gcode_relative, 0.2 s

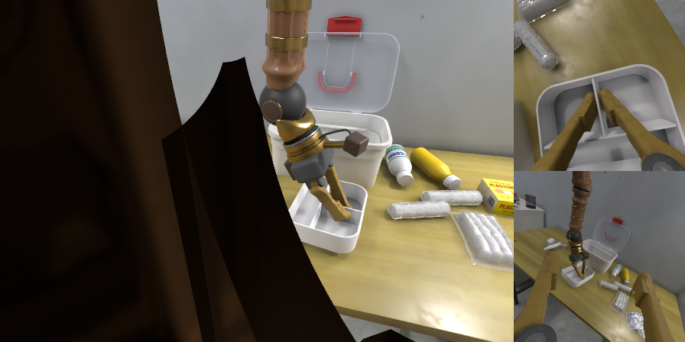R 348 21 342, 32 94 -15, 95 -31 5, 100. L 433 318 40, 31 -45 -84, -82 -58 0, 1. Head 60 32. Camera 134 78 346, 41 74 -53, 87 -50 -2

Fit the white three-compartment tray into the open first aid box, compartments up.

T2 G91 G1 X0.5 Y1.1 Z20.8 A0.1 B-0.1 C6.8 S0.0
